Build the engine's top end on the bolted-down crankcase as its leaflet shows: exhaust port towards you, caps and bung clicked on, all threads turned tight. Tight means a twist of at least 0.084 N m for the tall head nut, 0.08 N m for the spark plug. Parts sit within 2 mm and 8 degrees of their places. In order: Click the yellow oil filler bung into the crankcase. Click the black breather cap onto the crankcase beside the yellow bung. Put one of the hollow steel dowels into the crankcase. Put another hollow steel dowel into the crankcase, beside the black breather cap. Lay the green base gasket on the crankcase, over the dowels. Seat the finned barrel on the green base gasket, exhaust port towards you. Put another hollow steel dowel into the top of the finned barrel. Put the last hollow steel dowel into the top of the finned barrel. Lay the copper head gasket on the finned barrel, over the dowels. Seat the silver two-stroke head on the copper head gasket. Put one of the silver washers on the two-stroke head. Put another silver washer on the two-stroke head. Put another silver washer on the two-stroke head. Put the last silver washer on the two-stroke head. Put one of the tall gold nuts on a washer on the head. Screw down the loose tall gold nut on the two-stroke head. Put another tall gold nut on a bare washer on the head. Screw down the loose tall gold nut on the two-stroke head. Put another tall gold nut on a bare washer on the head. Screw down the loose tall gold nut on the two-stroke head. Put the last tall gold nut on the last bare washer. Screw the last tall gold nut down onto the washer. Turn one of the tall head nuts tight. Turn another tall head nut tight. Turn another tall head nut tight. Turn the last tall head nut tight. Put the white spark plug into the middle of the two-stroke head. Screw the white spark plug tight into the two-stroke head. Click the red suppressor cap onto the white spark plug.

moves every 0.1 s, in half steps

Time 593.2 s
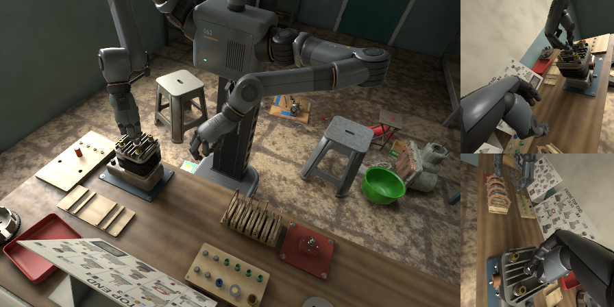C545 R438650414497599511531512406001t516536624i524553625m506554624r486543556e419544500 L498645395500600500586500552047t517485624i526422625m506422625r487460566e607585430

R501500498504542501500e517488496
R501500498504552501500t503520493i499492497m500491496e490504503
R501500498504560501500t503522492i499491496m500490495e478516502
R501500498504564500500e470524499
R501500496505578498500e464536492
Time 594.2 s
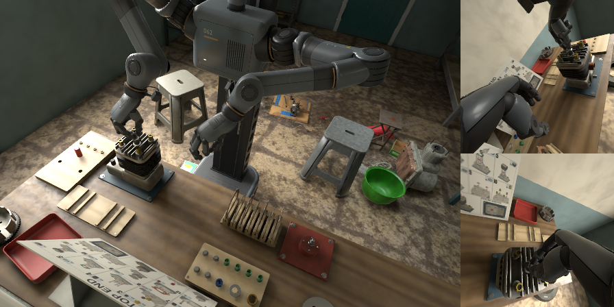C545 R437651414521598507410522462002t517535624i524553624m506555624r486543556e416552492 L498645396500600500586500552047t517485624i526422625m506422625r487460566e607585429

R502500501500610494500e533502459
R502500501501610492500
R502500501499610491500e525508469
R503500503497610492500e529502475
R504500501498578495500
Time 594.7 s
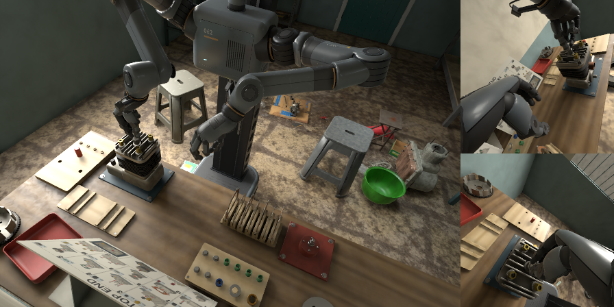C545 R437651414522596482423528557002t517535624i524553624m506555624r486543556e424553483 L498645396500600500586500552047t517485624i526422625m506422625r487460566e607585430

R503500497499532497500
R501500496
hold
R501500496499500497500t502520492i499492497m500490495
R501500498t501509497i500496499m500496498
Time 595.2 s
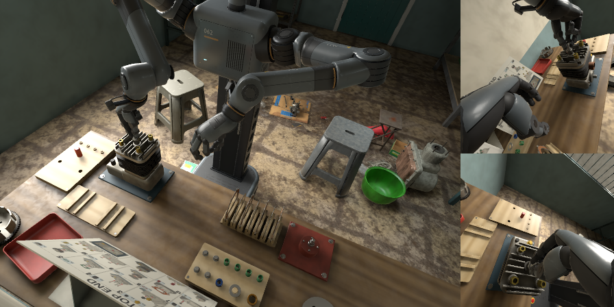C545 R437651415519596480432528568002t517535624i524553624m506555624r486543556e425554482 L499645396500600500586500552047t517485624i526422625m506422625r487460566e607585430

R498502499t500499500i500501500m500501500
R496502499498466499500t500499500
R495502496500418500500t500499500i500502500m500503500e486492520
R496502494501392498500t500499500i500503500m500504501
R499502493501384498500t500497500i500504500m500505501e470494533
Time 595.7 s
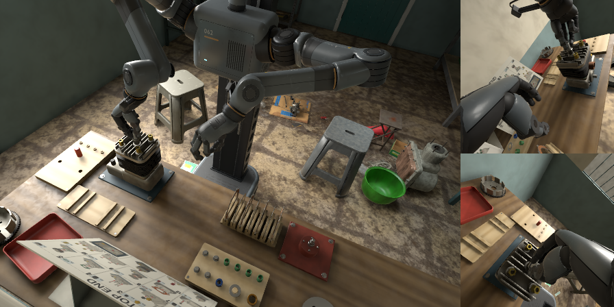C545 R437651414526596489411528536007t517532624i524555625m506556624r486543556e421553486 L499645396500600500586500552047t517485624i526422625m506422625r487460566e607585430

R501500496500384500500t500493499i501510500m500508500r500498504
R505500498500382500500t499493499m500507500r500499505
R507500499500382500500t499496499r500497507e460510540
R507500499500384500500t500501500r500498507
R505500498501384498500r500499505e463518535
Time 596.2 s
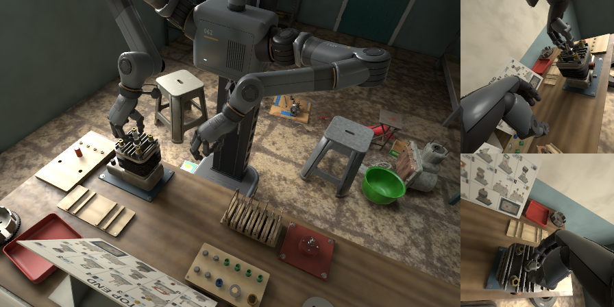C545 R437651414521596518428527437023t517525623i525565625m506565624r487541562e411554496 L498645396500600500586500552047t517485624i526422625m506422625r487460566e607585430

R504500500501384498500t500502500r500500503
R506500500499388497500
R506500502501394498500r500500501e464542516
R504500501500396500500e460556508
R504500501500396500500e455578504
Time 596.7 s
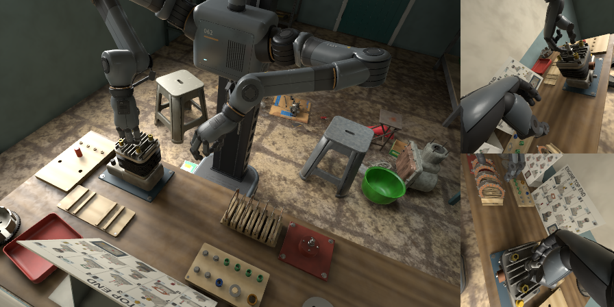C545 R437651415494596526519527406021t517528623i525565625m506565624r487540566e402564501 L499645396500600500586500552047t517485624i526422625m506422625r487460566e607585430

R500500504501394498500e465580495
R498500506501392498500
R500500504500390500500
R504500506502386501500
R501500507504384501500e515524457
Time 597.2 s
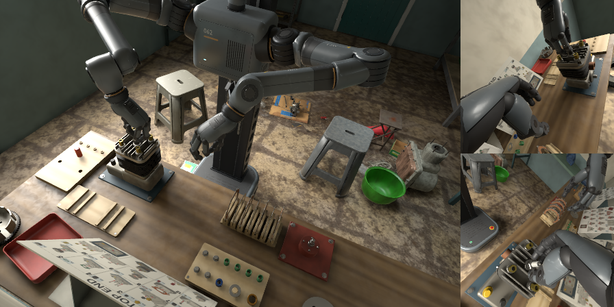C545 R437651415473596505593528476021t517528623i525565625m506565624r487540567e398579496 L498645396500600500586500552047t517485624i526422625m506422625r487460566e607585430

R498500506502382501500
R496500505503382499500e521518457
R496500505504384501500
R497498503501384503500e522508466
R497500503502384501500e523496470
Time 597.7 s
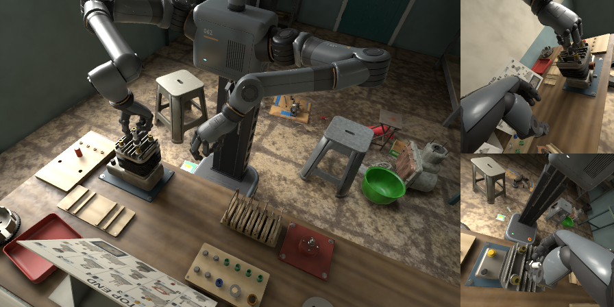C545 R436652416483596477563528572021t517528623i525565625m506565624r487540567e402584486 L498645395500600500586500552047t517485624i526422625m506422625r487460566e607585430

R493500501501382503500
R494498500501382503500e512496485
R496500499501394503500
R498500499501438503500
R500500500501480503500
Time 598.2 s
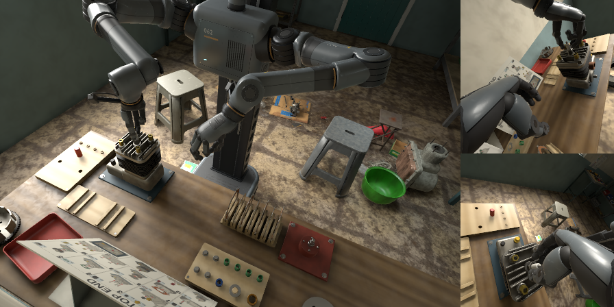C545 R436652415507596472478528593021t517528623i525565625m506565624r487540567e405584483 L499645395500600500586500552047t517485624i526422625m506422625r487460566e607585429

hold
R498500499500500500500
hold
hold
R502498501t500503500i500497500m500497500
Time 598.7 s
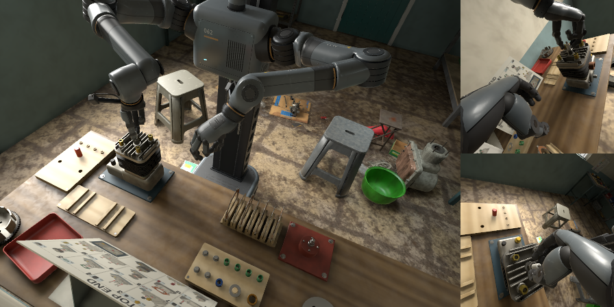C545 R436652415507596473477528593021t517528623i525565625m506565624r487540567e405584483 L498645395500600500586500552047t517485624i526422625m506422625r487460566e607585429

R503496499t500505500i500495500m500496500
R503496499m500496500
R502498501500508500500t500504500i500495500m500495500
R502500501500548500500t500504500i500495500m500495500e502496501
R504500501500592500500t500504500i500495500m500495500
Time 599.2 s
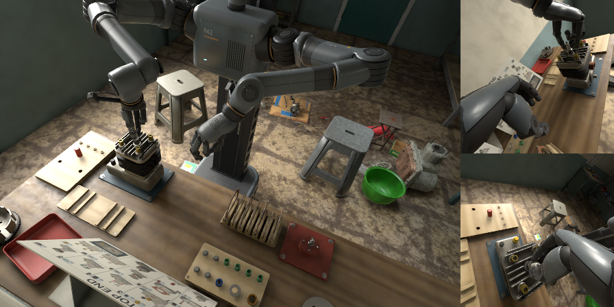C545 R436651415505596472484528595010t517533624i525560625m506560624r487540567e405583483 L499645395500600500586500552047t517485624i526422625m506422625r487460566e607585430

R506500502500612500500t500504500i499495500m500495500e494496509
R506500502500616500500t500499500i499494500m500501500
R504500500498618499500t501505498i500498499m500498498e484490524
R505500498498618499500t502514495i500496497m500494496r500500497
R504500495499616497500t503521492i500494496m500489495e480486535
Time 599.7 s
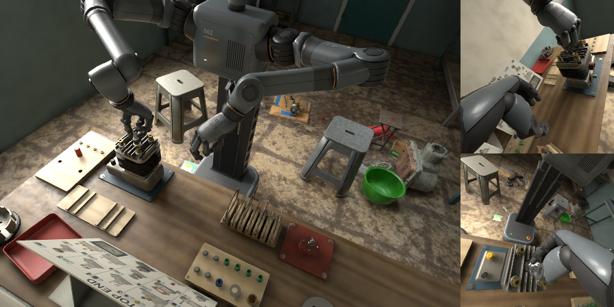C545 R437651416478596482575528560005t517535623i524553625m506559625r487540567e402581488 L498645396500600500586500552047t517485624i526422625m506422625r487460566e607585430

R505500493499616497500t503520493m500488495r500500497
R505498493500616500500t502519493r500500497e484476539
R503498493500616500500m500487494r500500497e489470539
R501500492500614500500r500500497e492468536
R499500491499612502500t501518493r500500497e496468531
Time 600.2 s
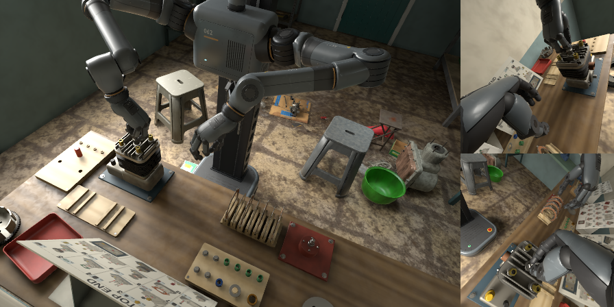C545 R437651415475596511588527461003t518537623i524553623m506559625r487540561e398575498 L498645396500600500586500551047t517485624i526422625m506422625r487460566e607585430

R497500492499610502500e503464525
R497500492498608499500r500501497
R494500493500606500500
R493498495500606500500
R493500497500608500500t500519493r500501499e516476493
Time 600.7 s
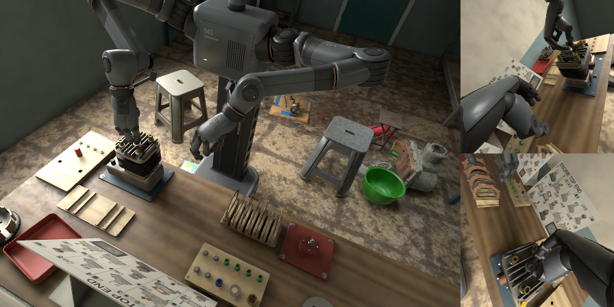C545 R438651414500596527503527404002t518536623i524553623m506558625r487541557e400567502 L499645396500600500586500552047t517485624i526422625m506422625r487460566e607585430

R492500499500614500500e520476482
R492500499502618501500e521482474
R491500501502618501500e527486465
R492500503500618500500e531488461
R491500505500618500500
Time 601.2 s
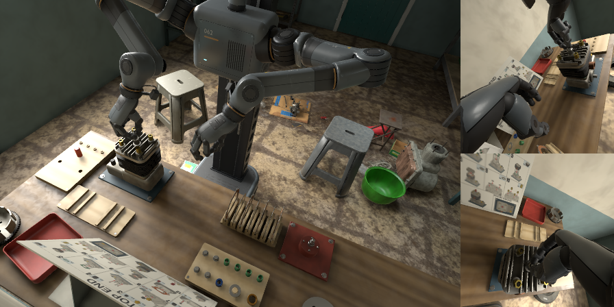C545 R437651414525596512416528453002t517536623i524552623m506558625r487542557e406562494 L499645395500600500586500552047t517485624i526422625m506422625r487460566e607585430

R493500506500618500500e533492459
R495500507501618498500e535494460
R497500507501602498500i500497499r500501500e528498468
R500500506503572499500
R500500506500552500500
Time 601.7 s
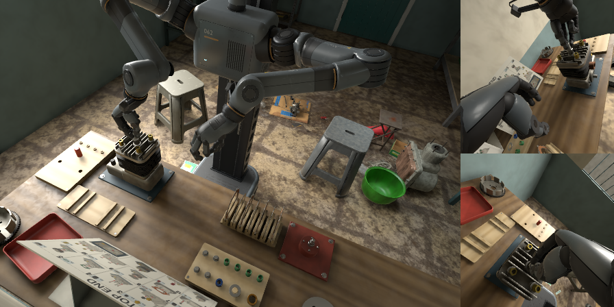C545 R437651414525596487414529542003t516536623i524552623m506558625r486543557e414561485 L499645395500600500586500552047t517485624i526422625m506422625r487460566e607585429

R500500504500546500500
R504502506501544498500e534476485
R502500505501536498500e556452488
R500500504
R501500503
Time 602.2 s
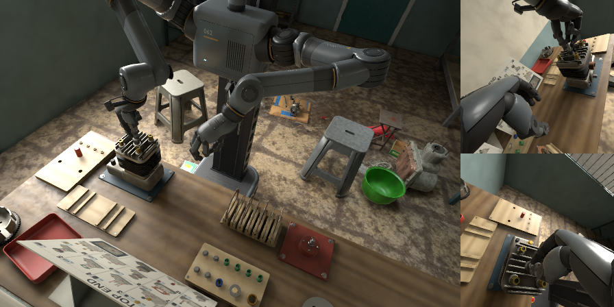C545 R437651414520596480433528568002t516536623i524552623m506558625r486543557e422556482 L498645395500600500586500552047t517485624i526422625m506422625r487460566e607585429

hold
Rm500486493
Rt500510497i500499500m500493497
R498502506t500501500i500501500m500501500
R496502505500474500500t500499500e497492507
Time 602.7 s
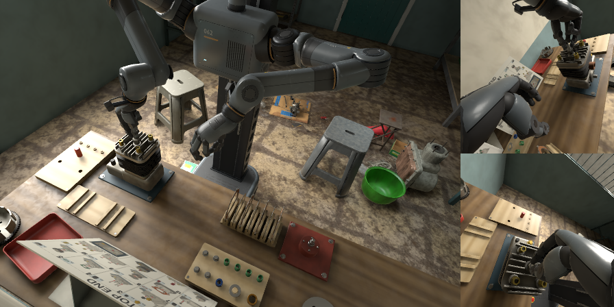C545 R437651414520596480433528568003t516535624i524553623m506558625r486543557e422556482 L499645395500600500586500552047t517485624i526422625m506422625r487460566e607585430

R497502501500428500500t500499500i500502500m500502500
R498502499501394498500t500499499i500503500m500503500
R498502499501382498500t500499499i500503500m500504500e468494537
R501500498499380497500t499495499i501509501m500506500r500499504
R505500498499380497500t499495499i501509501r500499505e463502544
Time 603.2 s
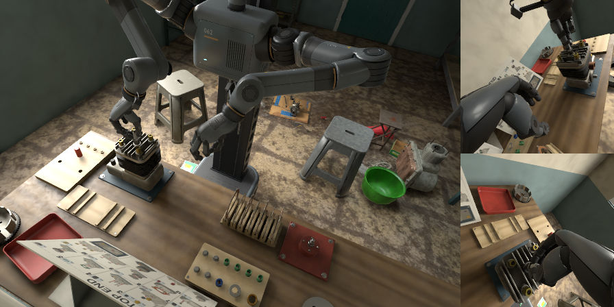C545 R436651414528596500404528500012t518531624i524556623m506562625r486543557e416555490 L499645395500600500586500552047t517485624i526422625m506422625r487460566e607585430

R505500498500380500500i501508501r500499505
R508500497500378500500t500499501r500499505
R507500499499380497500t500501501r500499504e464516537
R509500499499380497500r500499504
R508498501499382497500
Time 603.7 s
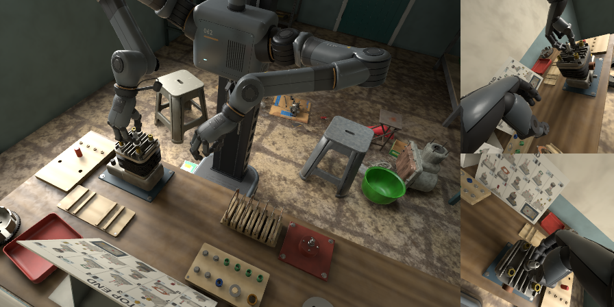C545 R437651414510596526467528410021t517527624i525565624m506566625r487541565e406558499 L498645395500600500586500552047t517485624i526422625m506422625r487460566e607585430

R506500502499388497500
R506500500498390499500e469546507
R506498500498390499500e461574502
R502498505501390498500
R500500506501390498500
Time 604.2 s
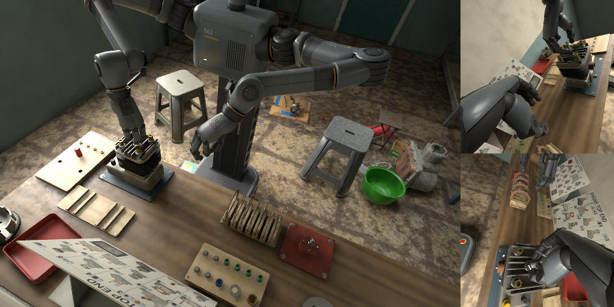C545 R437651415482596521561527426021t517528624i525565624m506566625r487541566e398572501 L498645395500600500586500552047t517485624i526422625m506422625r487460566e607585430

R500500504500388500500
R500500506500386500500
R500500506503384499500
R498500506503384499500e518526455
R497500503502384501500
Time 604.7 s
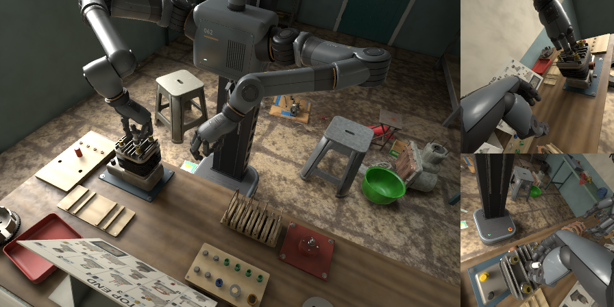C545 R436651416474596494594527519021t517528624i525565624m506566625r487541566e399581492 L498645395500600500586500552047t517485624i526422625m506422625r487460566e607585430

R497500503500382500500e522514461
R496500505502382501500
R495498502501382503500e524492471
R494500500499382502500
R494498498499384502500e511496487
